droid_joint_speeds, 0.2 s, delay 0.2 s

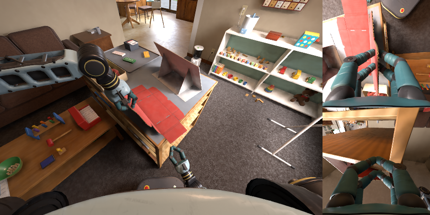R joints -25 17 -35 73 -165 -58 77, 316 -82 757, 89 42 17, -43 90 0, 0, tips 19 -5 130, 19 4 131, -19 6 131, -19 -3 131. L joints 112 50 -104 119 101 -74 11, 429 124 1048, 12 -17 -98, -54 81 -21, 0, tips 19 5 130, 19 -7 130, -19 -7 130, -19 6 130. Torso joints 719. Base. Head -3 53. Camera 126 -3 1415, 60 -3 -80, -5 -100 0

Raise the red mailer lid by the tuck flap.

[0.00, 0.00, 0.00, 0.00, 0.00, 0.00, 0.00, 1.00, 0.000, 0.000, 0.000, 0.000, 0.000, 0.000, 0.000, 0.000, 0.000, 0.000, 0.000, 0.000, 0.01, 0.27, 0.03, 0.25, 0.03, -0.12, -0.37, 1.00, 0.000, 0.000, 0.000, 0.000, 0.000, 0.000, 0.000, 0.000, 0.000, 0.000, 0.000, 0.000, 0.000, 0.000, 0.000, 0.00, 0.00, 0.00]
